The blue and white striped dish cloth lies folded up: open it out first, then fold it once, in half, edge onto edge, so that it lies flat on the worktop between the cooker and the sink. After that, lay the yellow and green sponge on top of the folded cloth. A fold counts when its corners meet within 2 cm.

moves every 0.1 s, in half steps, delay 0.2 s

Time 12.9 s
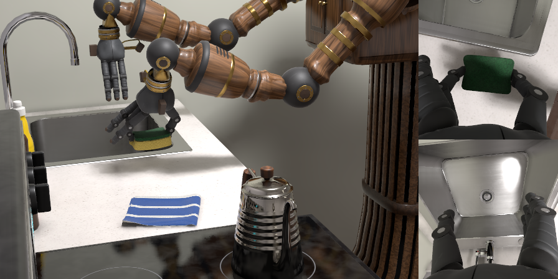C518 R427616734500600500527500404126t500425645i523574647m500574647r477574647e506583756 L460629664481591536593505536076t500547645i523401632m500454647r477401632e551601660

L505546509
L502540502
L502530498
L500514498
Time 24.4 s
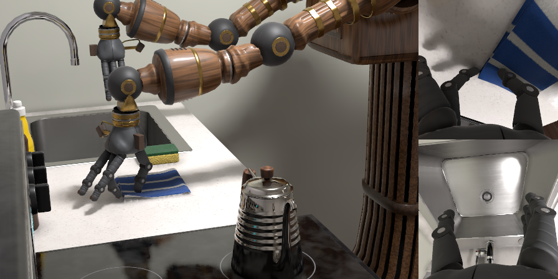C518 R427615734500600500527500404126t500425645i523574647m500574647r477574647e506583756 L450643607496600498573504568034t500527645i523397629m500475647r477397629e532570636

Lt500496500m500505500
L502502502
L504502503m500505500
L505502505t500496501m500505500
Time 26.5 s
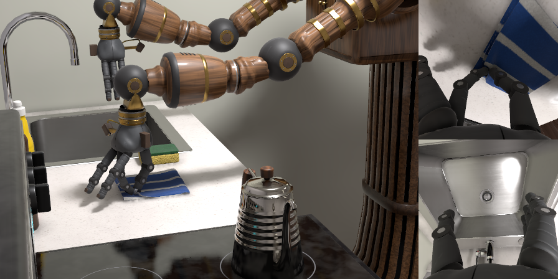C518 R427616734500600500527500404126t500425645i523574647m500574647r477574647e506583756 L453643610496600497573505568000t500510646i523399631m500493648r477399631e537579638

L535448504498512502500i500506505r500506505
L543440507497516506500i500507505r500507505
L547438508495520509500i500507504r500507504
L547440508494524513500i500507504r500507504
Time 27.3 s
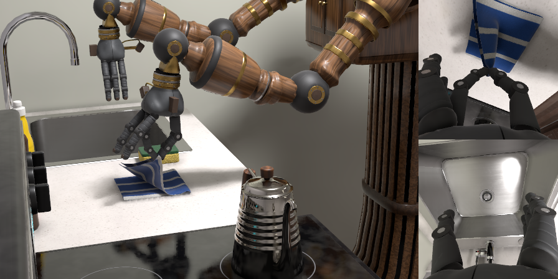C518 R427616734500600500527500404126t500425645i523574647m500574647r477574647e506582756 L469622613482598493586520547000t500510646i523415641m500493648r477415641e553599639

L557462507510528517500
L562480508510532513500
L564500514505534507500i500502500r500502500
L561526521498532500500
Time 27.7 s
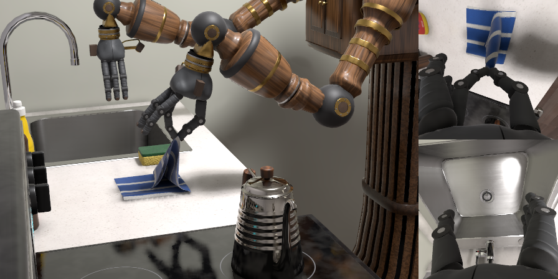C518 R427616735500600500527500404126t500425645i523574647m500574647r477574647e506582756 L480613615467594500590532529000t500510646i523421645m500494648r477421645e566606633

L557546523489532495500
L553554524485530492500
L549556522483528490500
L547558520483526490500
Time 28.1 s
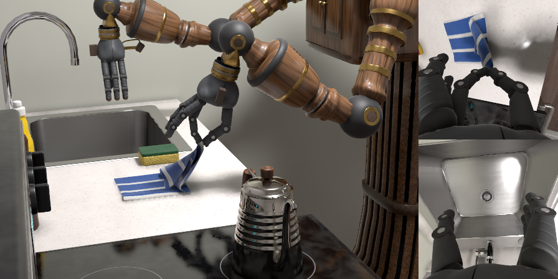C518 R427616734500600500527500404126t500425645i523574647m500574647r477574647e506583756 L494620619468595504595532504000t500510646i523423645m500494648r477423645e581611629

L547560520486524488500
L544558517492516487500
L538550515499510488500
L530540512503506490500
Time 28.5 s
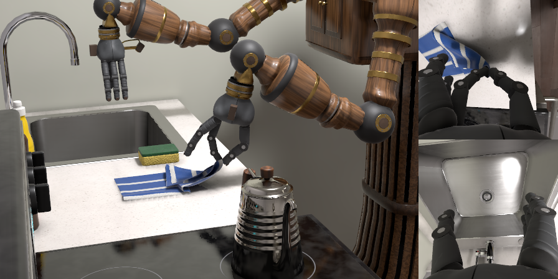C518 R427616734500600500527500404126t500425645i523574647m500574647r477574647e506583756 L504633624476597499596523482000t500510646i523423645m500494648r477423645e591617638

L523532509503504492500
L515520504
L506506501502500498500
hold
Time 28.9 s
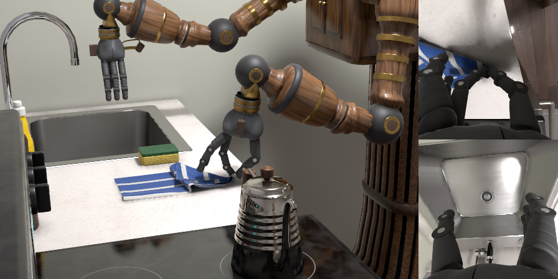C518 R427616734500600500527500404126t500425645i523574647m500574647r477574647e506583756 L511641626483599501596517478000t500510646i523423645m500494648r477423645e597620641

hold
hold
Lt500487494
L504500500t500492496i500494498m500513493r500494498
L508500499t500504498i500485492m500498497r500485492
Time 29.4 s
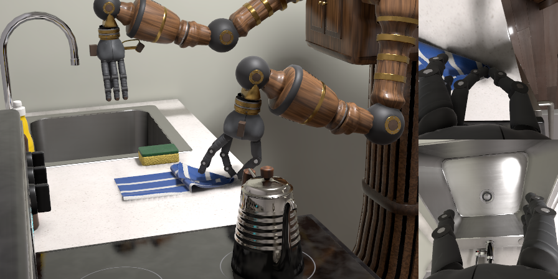C518 R427616734500600500527500404126t500425645i523574647m500574647r477574647e506583756 L511642626483599502596517479000t500510646i523423645m500494648r477423645e597620641

L512498499t500512499i500478487m500486498r500480488
L514498496t500514500i500484489m500484499r500484489
L514500496t500513501i500488491m500485501r500489492
L512500499t500507500i500494495m500493500r500493495
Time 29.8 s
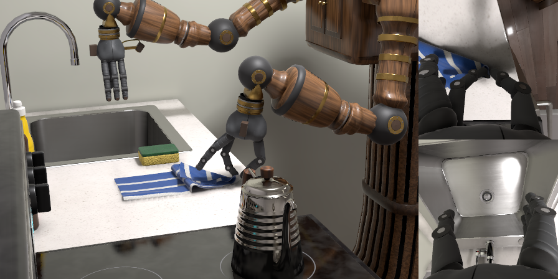C518 R427616734500600500527500404126t500425645i523574647m500574647r477574647e506583756 L513641626483599502596517479009t500515644i523406636m500488646r477407637e599620640

L510498499t500503500m500498500
L508492499500500502500r500498498
L508486499500500504500
L506478499500500504500
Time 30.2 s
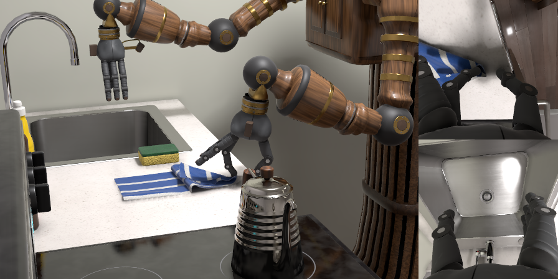C518 R427616734500600500527500404126t500425645i523574647m500574647r477574647e506583756 L515641625483599502596517479028t500524645i523397629m500478646r477398630e602619638

L502470500503500506500r500496496
L500468498503500508500r500496496
L500470500503500506500r500496496
L502482500r500496496
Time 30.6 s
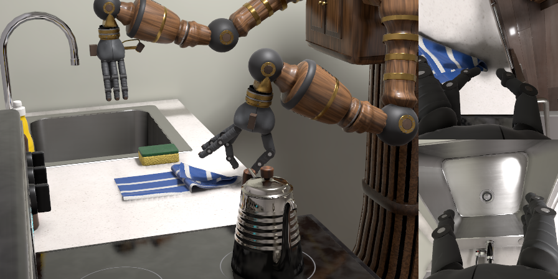C518 R427616734500600500527500404126t500425645i523574647m500574647r477574647e506583756 L516636625479598503595521479029t500524645i523397629m500478646r477401632e604618634

L500494500500500502500r500496496
Lr500496496
hold
L498496500500498500500t500498500m500502500
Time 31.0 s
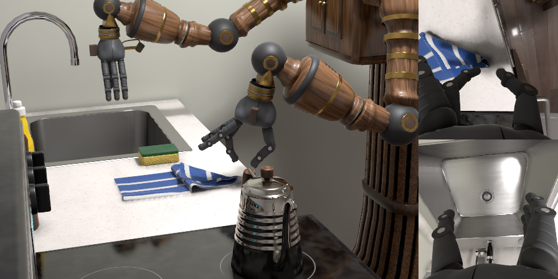C518 R427616734500600500527500404126t500425645i523574647m500574647r477574647e506583756 L516633625477597503595524479029t500524645i523397629m500478646r477401633e604617631

L476488499504486501500t500496499m500504499r500496497
L447478497506470503500t500498500m500502500r500496496
L425480495502456504500t500496499m500504499r500497497
L411486495500448502500t500501500m500499501r500498498
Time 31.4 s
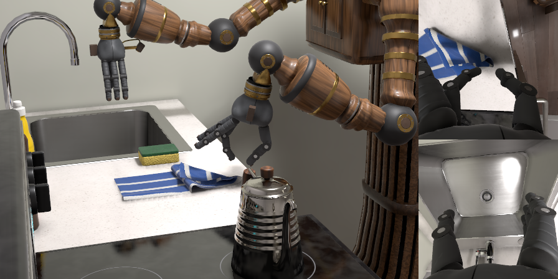C518 R427615734500600500527500404126t500425645i523574647m500574647r477574647e506583756 L512631625475597504596525487025t500522645i523397629m500480646r477400632e602617632

L409494497500448498500t500500501m500499501
L417500496503452494500t500501501
L429508495505458489500
L439516496506466485500
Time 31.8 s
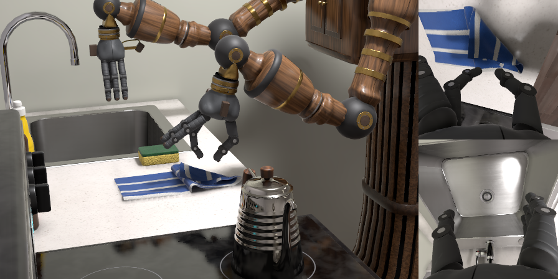C518 R427616735500600500527500404126t500425645i523574647m500574647r477574647e506583756 L493629623476597496594524524024t500522645i523397629m500480647r477398629e582616643

L451520496506472483500
L461518497504478485500
L480510500503488494500
L496502500
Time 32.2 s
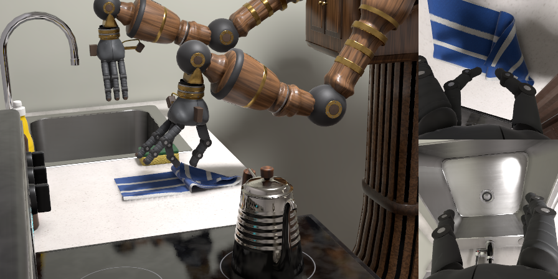C518 R427616734500600500527500404126t500425645i523574647m500574647r477574647e506583756 L481633622490599496587511548024t500522645i523397629m500480647r477398629e564609646

hold
hold
hold
hold
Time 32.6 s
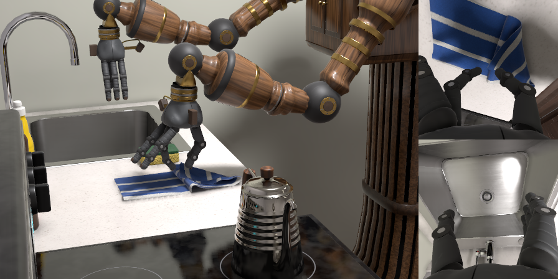C518 R427615734500600500527500404126t500425645i523574647m500574647r477574647e506583756 L479634622491600497586509551024t500522645i523397629m500480647r477398629e561607646

L498516498501500496500
L497530494503500492500
L497530494504500487500
L498524498504500487500
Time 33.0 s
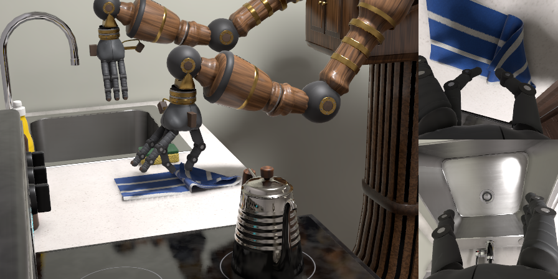C518 R427616734500600500527500404126t500425645i523574647m500574647r477574647e506583756 L479636622493600497586507551024t500522645i523397629m500480647r477398629e561607646

hold
L500502502
hold
hold
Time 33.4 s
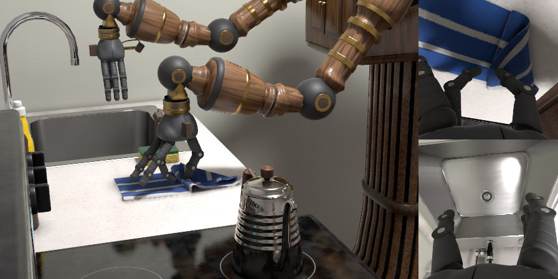C518 R427616734500600500527500404126t500425645i523574647m500574647r477574647e506583756 L478640621500600500586500551024t500522645i523397629m500480647r477398629e558604645

hold
hold
L502500500505500493500t500494500m500505500
L504498501508500487500
L504498503t500494500m500505500
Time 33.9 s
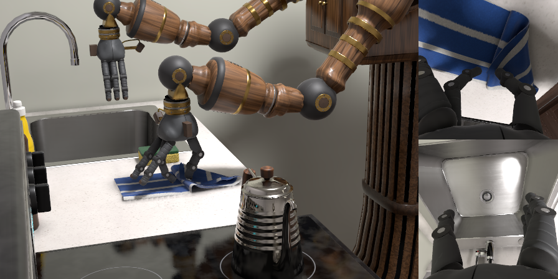C518 R427616734500600500527500404126t500425645i523574647m500574647r477574647e506583756 L479640621500600500586500551024t500522645i523397629m500480647r477398629e558604645

L506498503t500494500m500505500
L508498503t500494500m500505500
L506498503t500494500m500505500
L506498503t500494500m500506500
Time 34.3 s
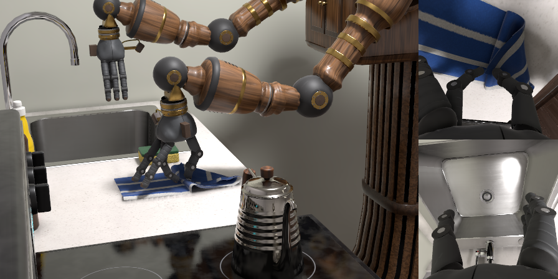C518 R427616734500600500527500404126t500425645i523574647m500574647r477574647e506583756 L480640622506600504586493551013t500516645i523397629m500485647r477398629e556603644

L506498503t500494500m500506500
Lt500494500m500506500
Lt500494499m500506499
Lt500493499m500507499
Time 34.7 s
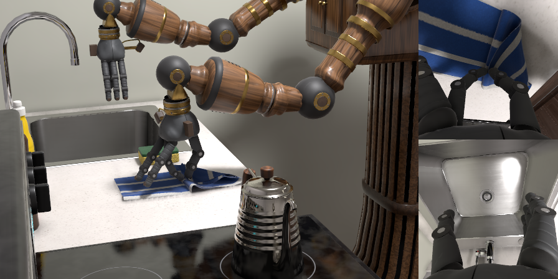C518 R427616734500600500527500404126t500425645i523574647m500574647r477574647e506583756 L481640623506600503586493551000t500510646i523397629m500492647r477398629e557604644

Lt500496498m500504498
Lt500492496i500501501m500511495r500502501
Lt500487494i500504504m500517492r500506505
L500498502t500485493i500507506m500521490r500506505
L505490505497500508500i500507506r500506505
L509480507492500519500i500506505r500506505
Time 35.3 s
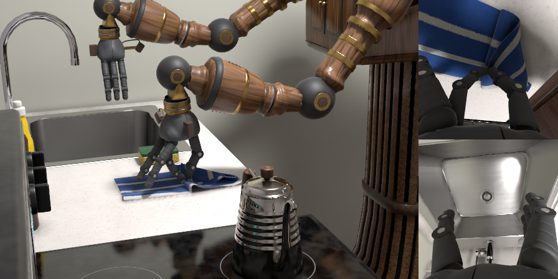C518 R427616734500600500527500404126t500425645i523574647m500574647r477574647e506583756 L481640623506600503586493551000t500508646i523399631m500492648r477401632e557604644

L511474511491500523500i500507505r500507505
L509474511491500521500i500506504r500507504
L507484507494500513500i500505503r500507504
Li500505503r500507504
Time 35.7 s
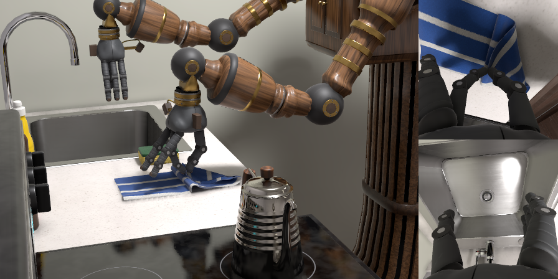C518 R427616734500600500527500404126t500425645i523574647m500574647r477574647e506583756 L482636625492600498586508551000t500508646i523408638m500492648r477408638e563608647

Li500506503r500507504
Li500506503r500507504
Li500505503r500507503
Li500505503
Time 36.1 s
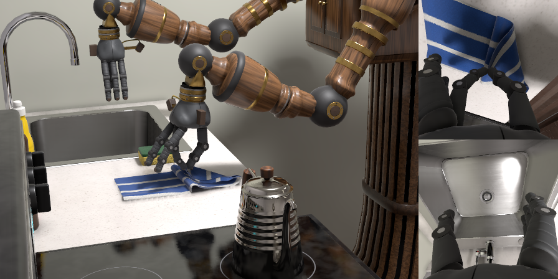C518 R427616734500600500527500404126t500425645i523574647m500574647r477574647e506583756 L483635625488599496586512550000t500508646i523415642m500492648r477417642e566610649

L504496500500498502500
L517484494497490508500i500502501
L531472490496482515500
L540464495497476521500
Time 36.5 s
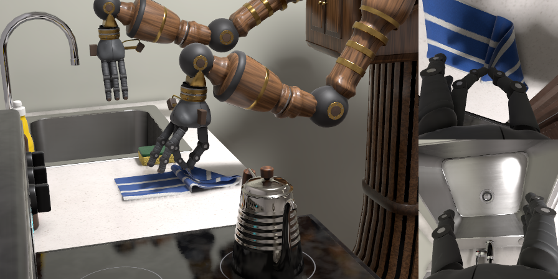C518 R427616734500600500527500404126t500425645i523574647m500574647r477574647e506583756 L483634625487599496585513552000t500508646i523420645m500492648r477422645e566610648

L539464505499472520500
L534468518502470518500
L528474531506470517500i500501500
L525480539510470515500
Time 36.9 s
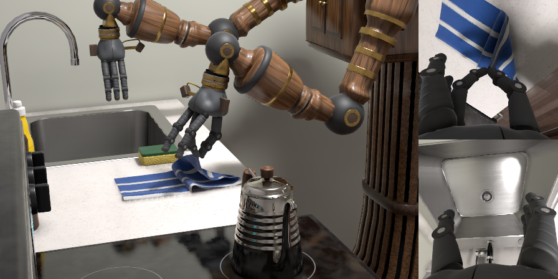C518 R427615734500600500527500404126t500425645i523574647m500574647r477574647e506583756 L491626625474596490570526566000t500508646i523420645m500492648r477422645e575615649

L523486541513470510500
L526494543515468508500i500502500
L526502543517470506500
L526508543519470504500
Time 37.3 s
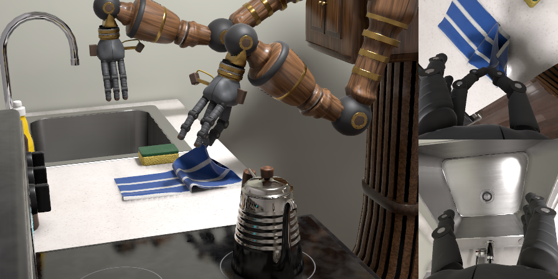C518 R427616734500600500527500404126t500425645i523574647m500574647r477574647e506583756 L496622633466594491550526583000t500508646i523421645m500492648r477422645e582618657

L526512543521470503500
L524518543520472501500
L523524539522472497500
L521532536524474495500
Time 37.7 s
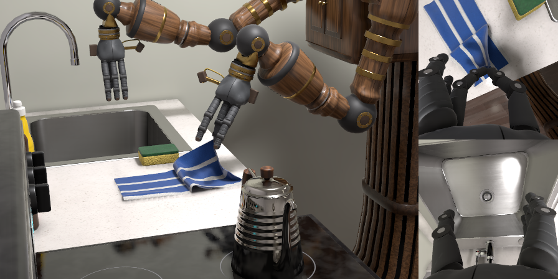C518 R427616734500600500527500404126t500425645i523574647m500574647r477574647e506583756 L502624643465593496528514595000t500507646i523423645m500492648r477422645e587620667

L518534532525478493500
L513534525527482493500
L510530517527488493500
L509524511523492493500
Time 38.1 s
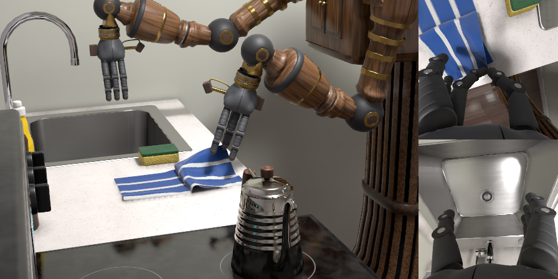C518 R427616735500600500527500404126t500425645i523574647m500574647r477574647e506583756 L506631651468595507510496599000t500507646i523423645m500492648r477422645e593621672

L507518507517494494500
L502510504
L500502502
L500498502502500500500
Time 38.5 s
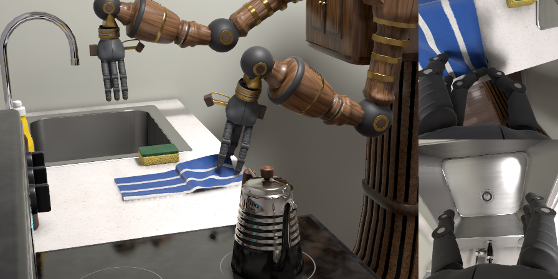C518 R427616734500600500527500404126t500425645i523574647m500574647r477574647e506583756 L508637653472594520503480598000t500507646i523423645m500492648r477422645e596622664

hold
hold
hold
hold
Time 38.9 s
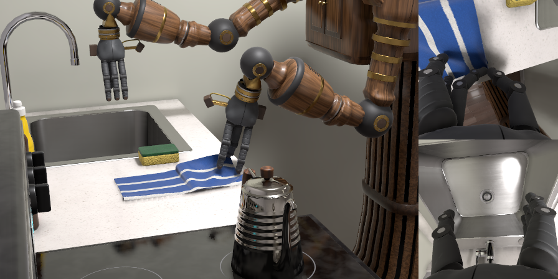C518 R427616734500600500527500404126t500425645i523574647m500574647r477574647e506583756 L508637653472594521503479598000t500507646i523423645m500492648r477422645e597622663

L505480473498498502500
L509460446499496506500
L510446436501492506500
L512438436504488503500
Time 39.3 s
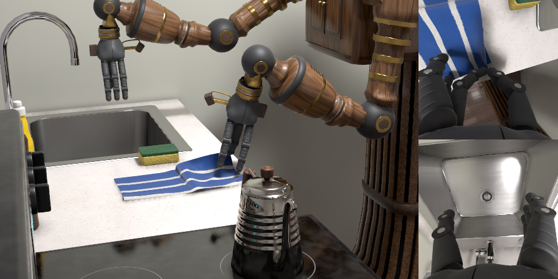C518 R427616735500600500527500404126t500425645i523574647m500574647r477574647e506583756 L508634650471594519502480598000t500507646i523423645m500492648r477423645e597622660

L510434438504486503500
L511434440504486503500
L510438438502486498500
L512450432497484492500
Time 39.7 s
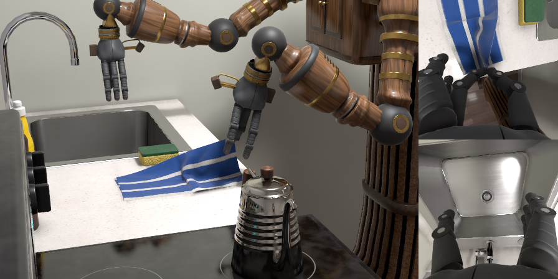C518 R427616734500600500527500404126t500425645i523574647m500574647r477574647e506583756 L511620635466592519494478597000t500507646i523423645m500492648r477422645e600618633

L517478425495484489500
L523508425494482485500
L528532430494482483500
L531548438492484483500
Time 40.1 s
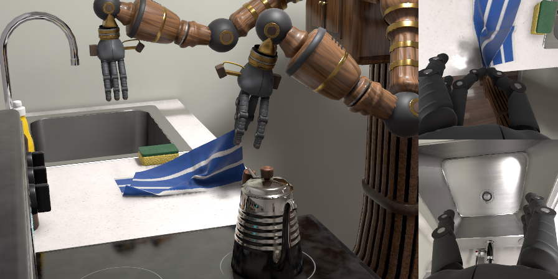C518 R427616734500600500527500404126t500425645i523574647m500574647r477574647e506583756 L514612620470595513481481596000t500507646i523423645m500492648r477422645e602606610

L529558440492484481500
L527562442493484479500
L525562444494486481500
L526562446494490483500
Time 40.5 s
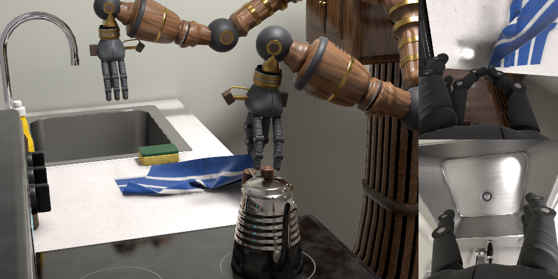C518 R427615734500600500527500404126t500425645i523574647m500574647r477574647e506583756 L520624605483598505466490593000t500507646i523423645m500492648r477422645e608601604

L524556453496494484500
L521550459497496488500
L516540466497496490500
L513530474497498492500
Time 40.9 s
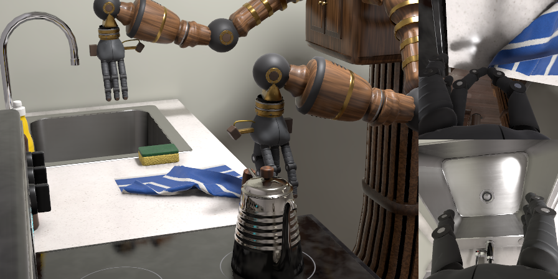C518 R427616734500600500527500404126t500425645i523574647m500574647r477574647e506583756 L526637594496600501459497591000t500507646i523423645m500492648r477422645e610602604

L506516487
hold
hold
L500498502500498500500
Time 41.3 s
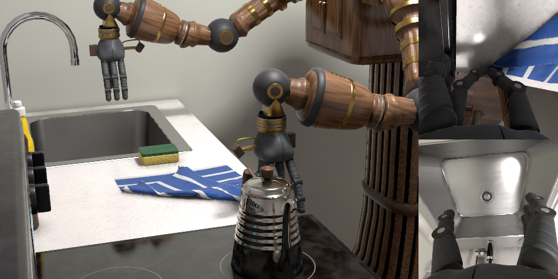C518 R427616734500600500527500404126t500425645i523574647m500574647r477574647e506583756 L528643589500600500458500591000t500507646i523423645m500492648r477422645e611602605

hold
L500500500
Li500499500
Lt500493496i500493497m500513493r500493497
Lt500506498i500482490m500499497r500487493
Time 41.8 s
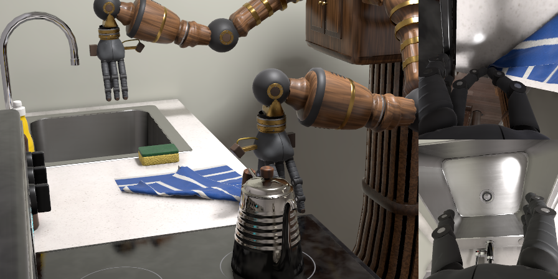C518 R427616734500600500527500404126t500425645i523574647m500574647r477574647e506583756 L528643589500600499457500590000t500507646i523423645m500492648r477422645e611602605

Lt500514499i500482489m500489498r500482489
Lt500515499i500483488m500487499r500486491
Li500488491r500489492
Lt500506500m500495500r500493495
